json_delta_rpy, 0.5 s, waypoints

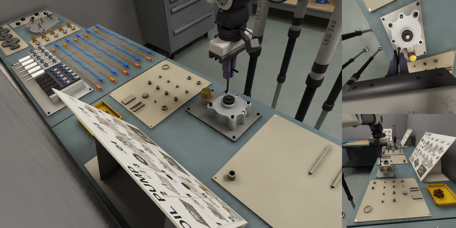R 544 118 127, -2 -2 -100, 100 9 -2, 4. Base. Camera 923 521 527, -28 -65 -71, -85 51 -13

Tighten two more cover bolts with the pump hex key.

{"arm": {"position": {"x": 0.0, "y": 0.2, "z": -1.0}, "rotation": {"roll": -0.1, "pitch": -0.2, "yaw": -6.7}, "grip": 0.00}, "base": {"forward": -0.6, "left": -0.1, "turn_left": 0.0}}
